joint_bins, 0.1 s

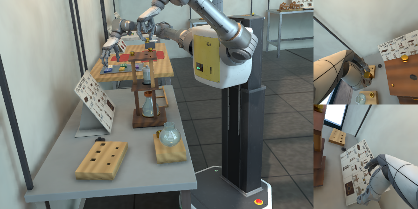R joints -34 87 49 124 99 -66 2, 441 -521 315, 0 0 -100, 92 39 0, 89, tips 10 -1 133, 26 104 135, 7 104 135, -11 44 71. L joints 130 31 -65 123 100 -97 122, 377 -135 494, 0 0 -100, -100 1 0, 17, tips 16 -33 134, 26 -66 135, 6 -66 135, -11 -46 60. Torso joints 654. Base. Camera 1035 1279 727, -41 -84 -35, -89 46 -7

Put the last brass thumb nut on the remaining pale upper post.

128 128 128 128 128 128 128 219 128 128 128 128 128 128 128 128 128 128 128 128 140 118 120 119 140 130 145 6 128 128 128 128 128 128 128 128 128 128 128 128 128 128 128 128
